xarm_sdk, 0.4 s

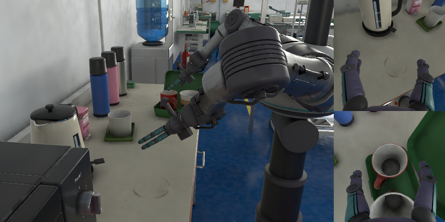R 377 -505 135, 59 -28 -75, -43 -90 0, 83, tips 0 -50 96, 8 50 97, -8 49 97. L 356 126 191, 72 -33 -61, -42 -91 0, 83, tips 0 50 96, 8 -49 97, -8 -49 97. Camera 237 783 515, 13 -92 -36, -99 -14 0
right.set_servo_cartesian([377.1, -504.8, 135.3, -179.8, -41.1, -25.5])
right.set_gripper_position(850)
right.move_thumb(0.0, -50.0, 96.3)
right.move_index(7.6, 49.6, 96.8)
right.move_middle(-7.6, 49.3, 96.5)
left.set_servo_cartesian([355.9, 126.0, 191.3, -179.9, -52.7, -25.0])
left.set_gripper_position(850)
left.move_thumb(0.0, 49.9, 96.1)
left.move_index(7.6, -49.2, 96.7)
left.move_middle(-7.6, -49.0, 96.7)

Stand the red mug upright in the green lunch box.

right.set_servo_cartesian([353.5, -493.9, 194.9, -179.8, -41.1, -25.6])
right.move_thumb(0.0, -50.6, 96.3)
right.move_index(7.6, 48.7, 96.9)
right.move_middle(-7.6, 48.5, 96.6)
left.set_servo_cartesian([355.9, 126.2, 191.3, -179.9, -52.7, -25.0])
left.move_thumb(0.0, 50.1, 95.8)
left.move_index(7.6, -49.3, 96.7)
left.move_middle(-7.6, -48.7, 96.7)
